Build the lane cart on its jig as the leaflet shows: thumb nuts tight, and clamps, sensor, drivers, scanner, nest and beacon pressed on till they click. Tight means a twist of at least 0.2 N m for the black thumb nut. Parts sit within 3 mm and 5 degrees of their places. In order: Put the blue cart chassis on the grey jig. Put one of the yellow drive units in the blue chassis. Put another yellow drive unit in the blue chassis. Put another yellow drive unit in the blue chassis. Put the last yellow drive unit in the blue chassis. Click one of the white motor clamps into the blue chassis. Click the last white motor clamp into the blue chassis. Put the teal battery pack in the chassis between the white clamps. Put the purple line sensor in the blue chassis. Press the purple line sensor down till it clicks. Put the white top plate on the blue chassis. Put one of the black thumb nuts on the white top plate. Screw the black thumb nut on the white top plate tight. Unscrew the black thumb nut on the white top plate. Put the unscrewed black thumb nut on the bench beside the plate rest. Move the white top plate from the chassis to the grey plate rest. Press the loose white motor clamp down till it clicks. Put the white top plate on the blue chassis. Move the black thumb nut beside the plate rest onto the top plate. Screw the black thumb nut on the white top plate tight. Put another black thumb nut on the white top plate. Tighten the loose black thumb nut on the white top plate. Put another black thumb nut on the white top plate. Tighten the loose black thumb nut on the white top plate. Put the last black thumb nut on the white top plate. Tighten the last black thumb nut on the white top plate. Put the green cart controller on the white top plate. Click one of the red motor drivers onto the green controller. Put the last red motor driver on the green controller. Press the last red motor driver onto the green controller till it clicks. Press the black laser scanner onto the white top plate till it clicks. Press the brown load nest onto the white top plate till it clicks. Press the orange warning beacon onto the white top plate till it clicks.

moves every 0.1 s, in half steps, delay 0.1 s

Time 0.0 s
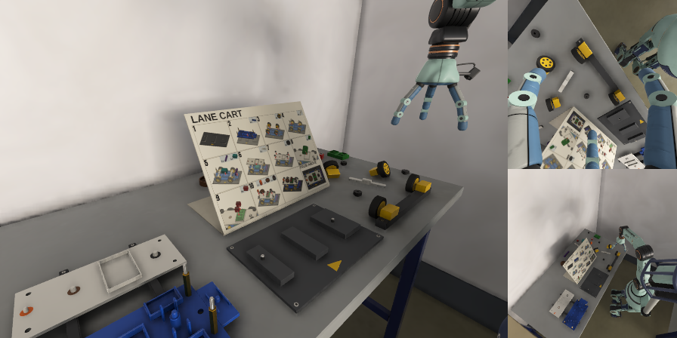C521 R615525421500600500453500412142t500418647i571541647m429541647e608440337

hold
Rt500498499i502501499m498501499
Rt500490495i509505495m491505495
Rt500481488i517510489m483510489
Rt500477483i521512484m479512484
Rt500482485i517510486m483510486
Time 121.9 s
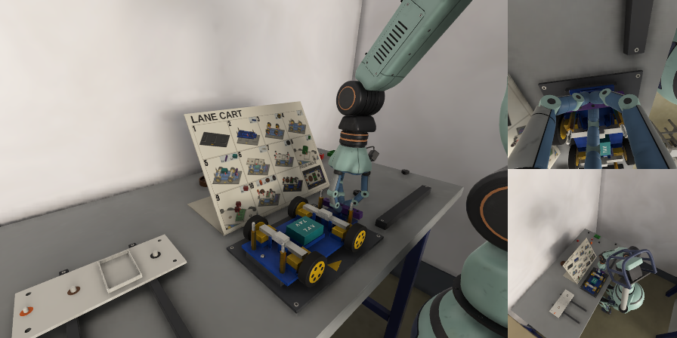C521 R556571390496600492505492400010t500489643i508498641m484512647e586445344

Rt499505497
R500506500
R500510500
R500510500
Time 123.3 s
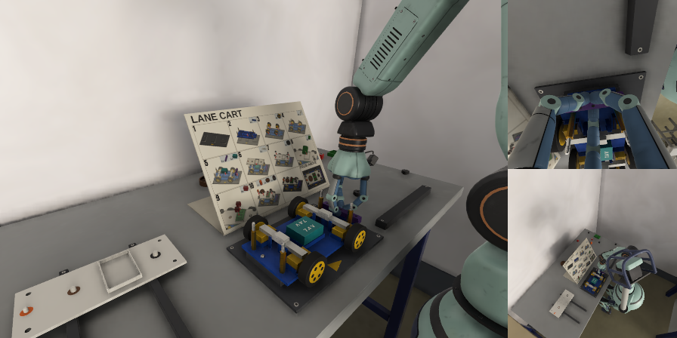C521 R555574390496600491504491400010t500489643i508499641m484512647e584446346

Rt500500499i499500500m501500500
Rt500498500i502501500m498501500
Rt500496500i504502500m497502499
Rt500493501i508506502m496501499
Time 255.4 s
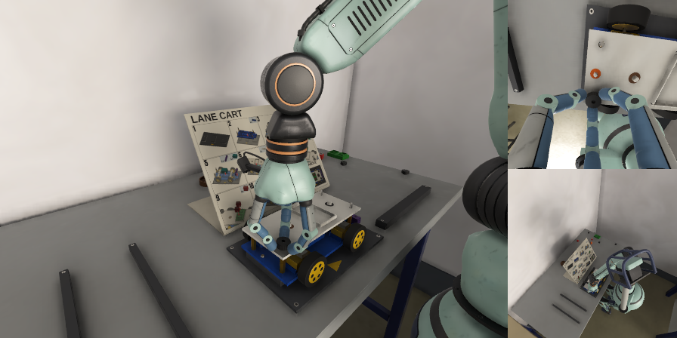C521 R513561342500600500595500531022t500483647i517510648m483510647e581446344

R500500498500476500500t500504498i492495496m507497497
R500500498500440500500t500507496i487492493m512494494
R502500498500404500500t500508495i486491492m513493493
R502500498500386500500t500509495i486491492m513493493
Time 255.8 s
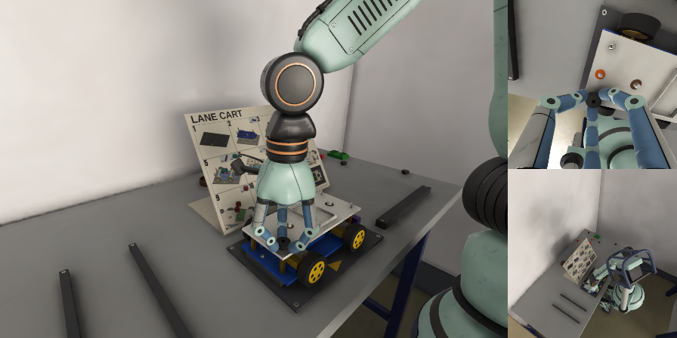C521 R513561341500600500585500553020t500484647i516510647m484509647e581446344

R502500498500384500500t500510495i485490492m515493493
R502498500500384500500t500511495i483490491m516492492
R502498500500382500500t500511494i482489490m517492491
R502500500500382500500t500512494
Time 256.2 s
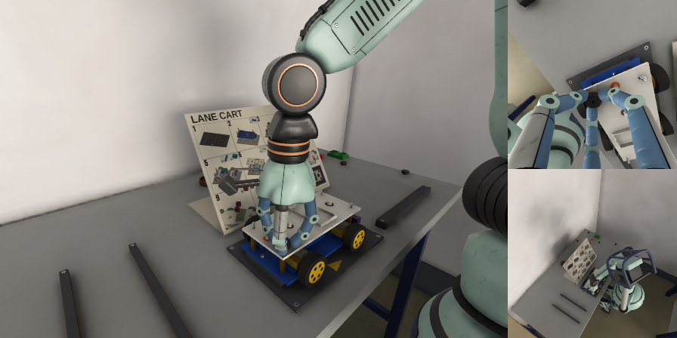C521 R513561341500600501515499599019t500484646i516509647m484508646e582446344

R502498500500384498500
R502498500500382498500
R502500502498382500500
R502498502498384500500
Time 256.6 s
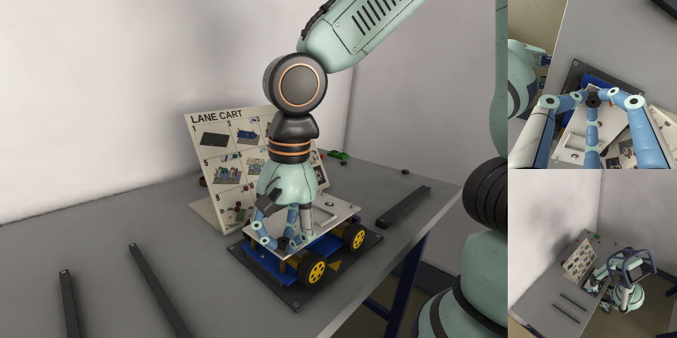C521 R513561341500600501433499574019t500484646i516509647m484509646e582446344

R502498502500382500500
R500498502500384500500
R500498502500386498500
R500498502500384498500
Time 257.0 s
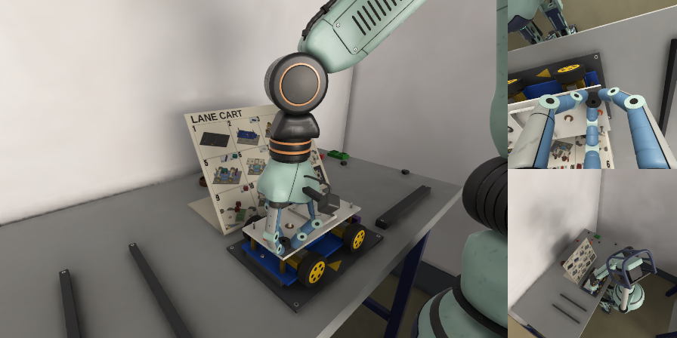C521 R514561342500600500400500495019t500484646i516509647m484509646e583445344

R500498502500384500500
R500498502500382500500
R498498502500384500500
R498498502500382500500
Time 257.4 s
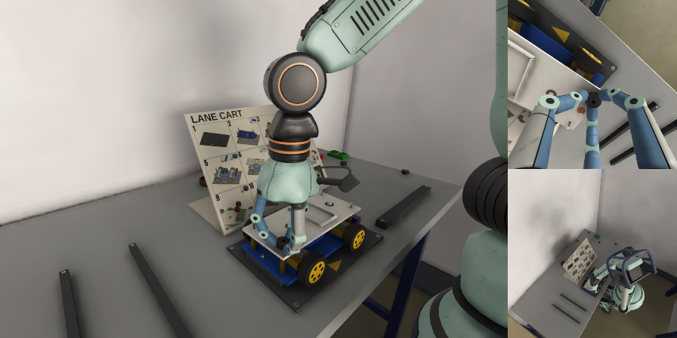C521 R513561342500600500440500420019t500484646i516509647m484509646e582446344

R498498502500384500500
R498498500500384500500
R498498500500384500500
R498498500500382500500
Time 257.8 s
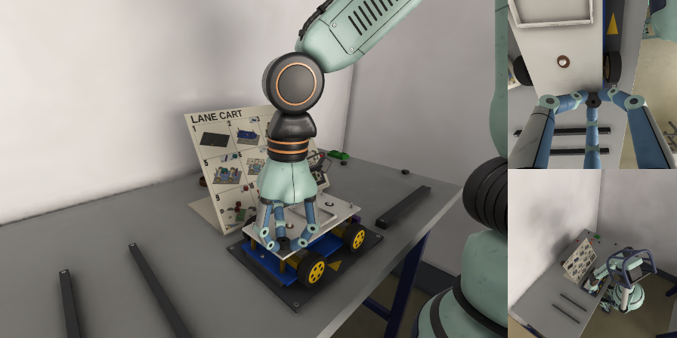C521 R513561342500600500524500403019t500484646i516509647m484509646e582446344

R498498498500382500500
R500498498500382500500
R500498498500394500500
R500498500500434500500i483490490m517493491
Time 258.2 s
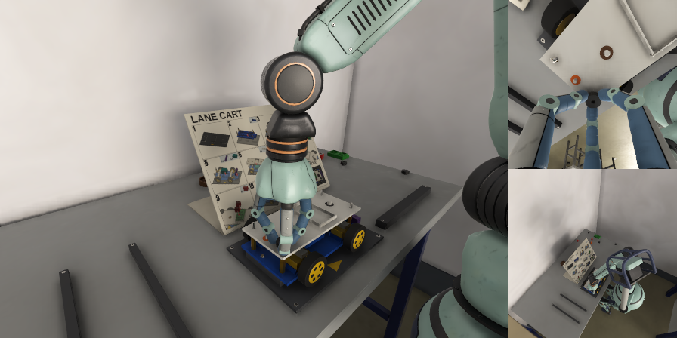C521 R513561342500600500591500458019t500484646i516509647m484509646e581446344

R500498500500476500500
hold
Rt500508497i488492494m512496495
Rt500506498i491494496m509497496
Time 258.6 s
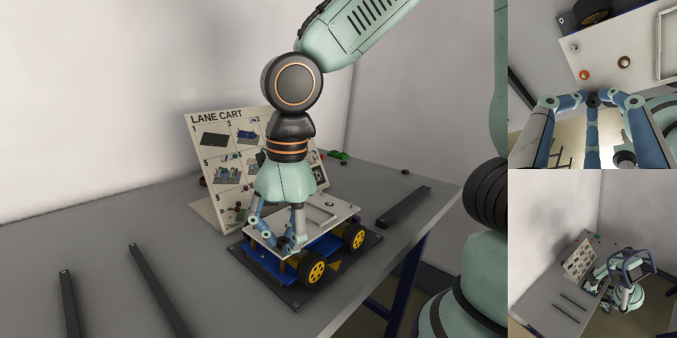C521 R513561342500600500599500487019t500484646i516509647m484509646e581446344

R500500500500504500500t500502499i497498499m503499499
R500502500500508500500t500499500i501501500m499500500
R500502500500514500500t500497500i502502500m498501500
R500500500500524500500t500495500i504502500m496502500
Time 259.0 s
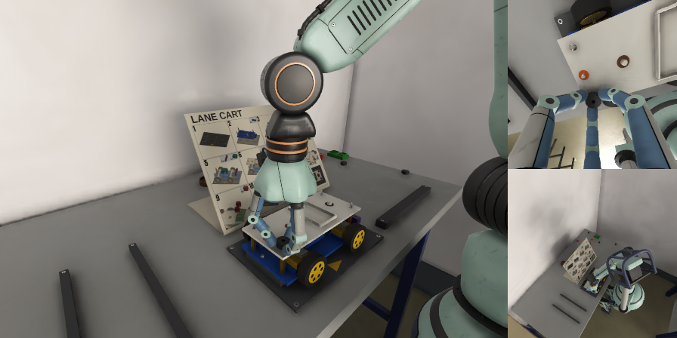C521 R513561342500600500599500483021t500483646i517510647m483510647e581446344

R500500500500560500500i503502499
R502500502502596500500m498501500
R502500502502612500500t500498500
R502500502500618500500
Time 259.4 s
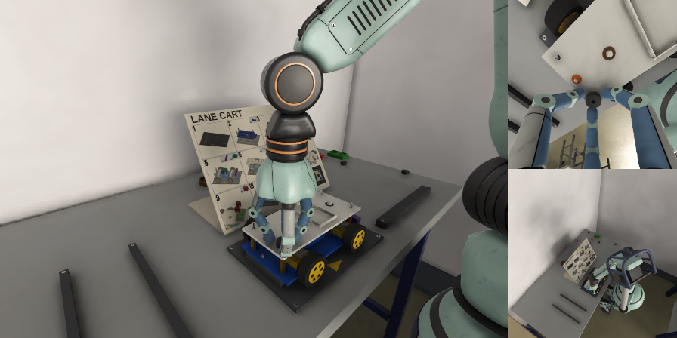C521 R513561342500600500583500444029t500478646i520512646m480511647e581446344

R502500500500620502500
R502500500500618500500t500499500m499501500
R502500500500616500500
R500500500500616500500
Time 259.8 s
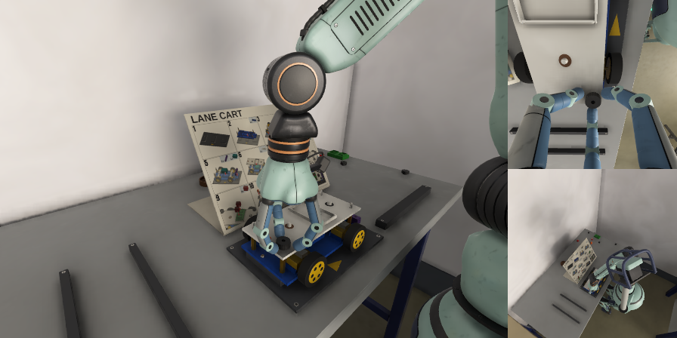C521 R513561342500600500507500400031t500477646i521512646m480511647e582446344

R502500498500616500500
R502500498500618500500
R502500500500616500500
R500500500500616500500
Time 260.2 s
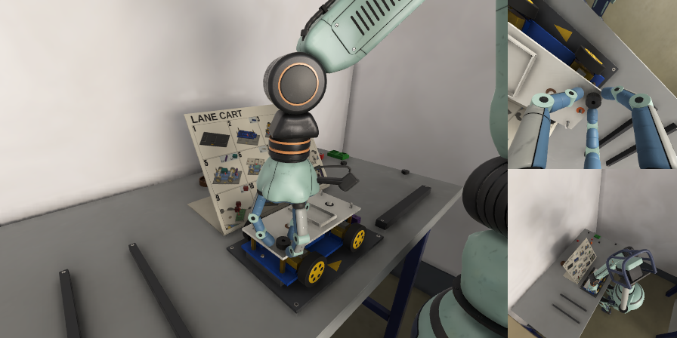C521 R514561342500600500420500440032t500476646i521512646m479512647e582446344

R500500498500616500500
R501500496500618500500
R500500498500616500500
R498500498500616500500
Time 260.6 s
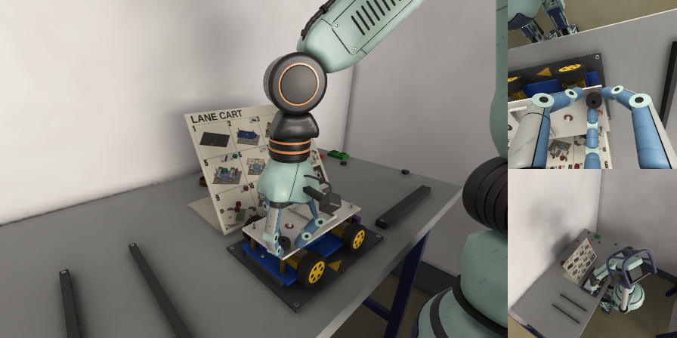C521 R514561342500600500401500514032t500476646i521512646m479512647e582446344

R498500498500616500500
R498500498502620502500
R498500500502616502500
R498500500500618500500
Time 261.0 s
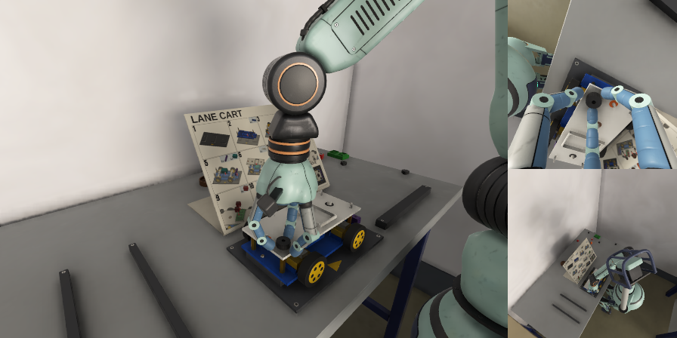C521 R513561341500600501458499591032t500476646i521512646m479512647e582446344

R498500500500616500500
R498500500500618500500
R500500500500616500500
R500500502500618500500
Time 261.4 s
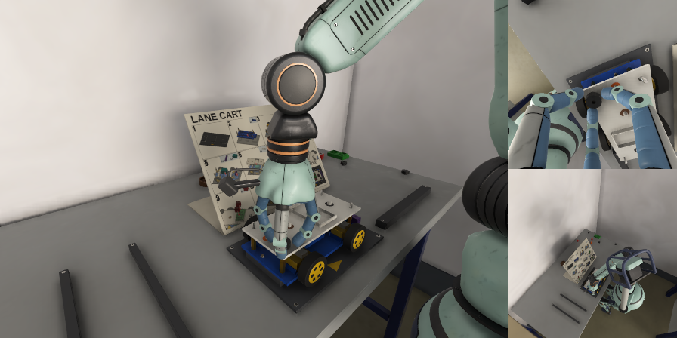C521 R513561341500600500534500594032t500476646i521512646m479512647e582446344

R498500502502616500500
R498500502502608500500
R500500500500568502500
R500500500500524502500
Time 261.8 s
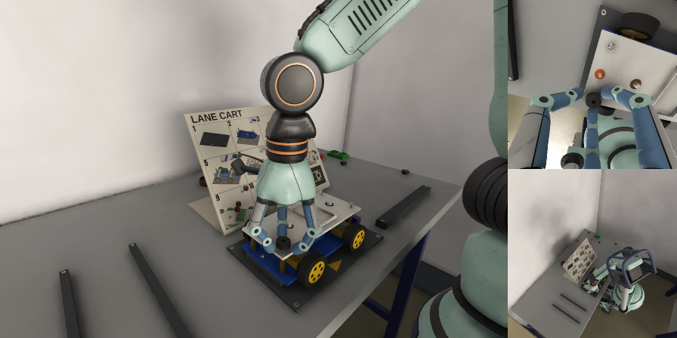C521 R513561341500600500593499536032t500476646i521512646m479512647e581446344

hold
hold
hold
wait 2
R502502500
